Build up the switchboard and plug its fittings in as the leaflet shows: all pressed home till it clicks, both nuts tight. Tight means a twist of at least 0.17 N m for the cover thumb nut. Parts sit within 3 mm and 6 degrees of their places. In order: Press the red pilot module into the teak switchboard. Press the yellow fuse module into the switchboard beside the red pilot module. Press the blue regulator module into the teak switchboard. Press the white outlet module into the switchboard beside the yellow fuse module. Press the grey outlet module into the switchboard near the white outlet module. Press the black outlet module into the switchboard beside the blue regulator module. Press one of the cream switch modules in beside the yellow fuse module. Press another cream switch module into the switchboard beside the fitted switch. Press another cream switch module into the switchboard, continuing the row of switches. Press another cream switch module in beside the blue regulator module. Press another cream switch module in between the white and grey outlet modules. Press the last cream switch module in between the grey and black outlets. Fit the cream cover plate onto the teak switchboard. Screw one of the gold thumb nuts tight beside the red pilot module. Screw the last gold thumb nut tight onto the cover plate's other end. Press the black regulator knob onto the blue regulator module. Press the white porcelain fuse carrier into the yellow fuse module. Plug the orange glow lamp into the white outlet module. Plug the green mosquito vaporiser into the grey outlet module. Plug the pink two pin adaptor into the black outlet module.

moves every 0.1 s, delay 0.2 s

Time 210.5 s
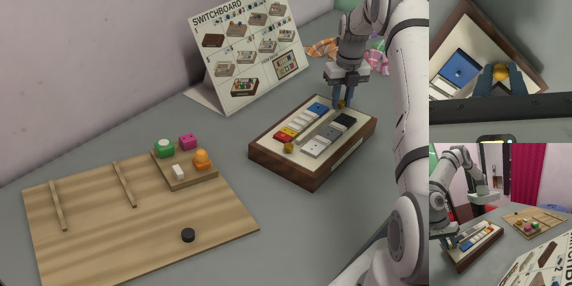C539 R585685519500600500597500522031e579581438

R499504500500443500500
R500504500500442500500
R500504500500442500500
R500504500500442500500
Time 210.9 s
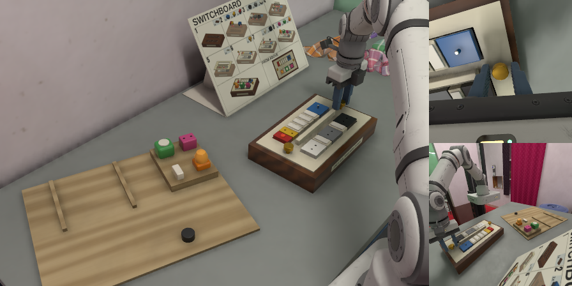C539 R585685519500600500562500578032e579581438

R500505500500442500500
R500504500500443500500
R500504500500443500500
R500503500500442500500
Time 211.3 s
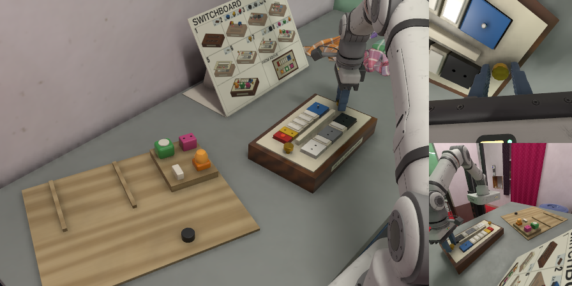C539 R585685519500600500486500599032e579581438

R500503500500442500500
R500503500500442500500
R500504500500442500500
R500504500500442500500
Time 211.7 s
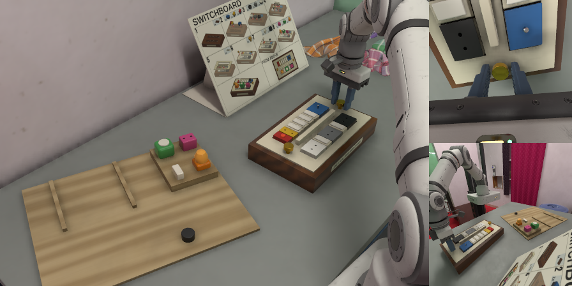C539 R585685519500600500425500567032e579581438

R500504500500442500500
R500504499500442500500
R499504499500442500500
R500504500500443500500
